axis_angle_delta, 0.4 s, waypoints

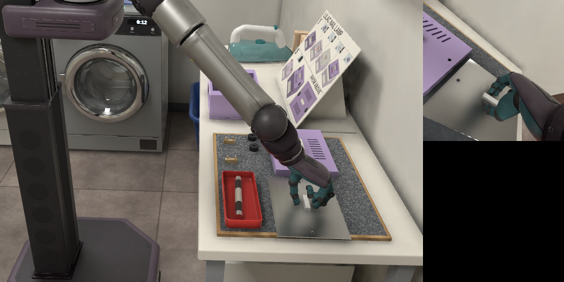R 635 -387 28, 0 0 -100, 100 -1 0, 29, tips 15 25 124, 24 68 125, 6 69 125, -9 40 66, -21 39 59. Base. Camera 369 -1260 685, 4 86 -50, 100 -1 5

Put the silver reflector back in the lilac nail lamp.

position: 0.0 0.0 -0.1; gripper: 2.0; thumb: 0.0 0.5 0.0; index: 0.0 -0.3 0.0; middle: 0.0 -0.4 0.0; ring: 0.0 0.0 0.0; little: 0.0 0.0 0.0
base: 0.0 0.0 0.0
